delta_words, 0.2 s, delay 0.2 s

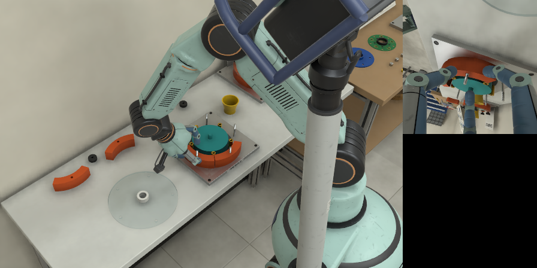R -21 1026 917, 43 84 32, -52 -5 86, 49, tips 0 -32 147, 28 16 147, -28 16 147. Base. Camera 1932, 0 72 69, 100 -1 0

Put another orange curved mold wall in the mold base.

R up 28 near 1 tipaway 0 open 1t500500500i500500500m500500500 B500500500
